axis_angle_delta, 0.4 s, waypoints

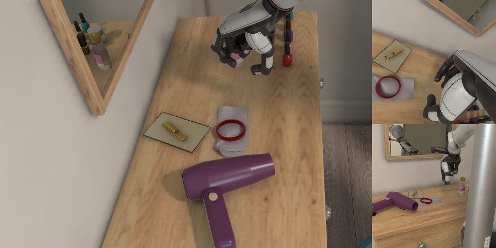R 579 -213 1017, 1 0 -100, 90 -43 1, 23, tips 24 36 155, 24 97 157, 9 62 106, -14 57 94, -30 55 85. Camera 456 592 1664, 25 -67 -70, -97 -18 -17

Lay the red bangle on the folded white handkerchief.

position: -1.2 -1.7 1.5; rotation: -0.09 0.01 1.00 4.1; gripper: 2.3; thumb: 0.0 0.0 0.0; index: 0.0 0.0 0.0; middle: 0.0 0.0 0.0; ring: 0.0 0.0 0.0; little: 0.0 0.0 0.0
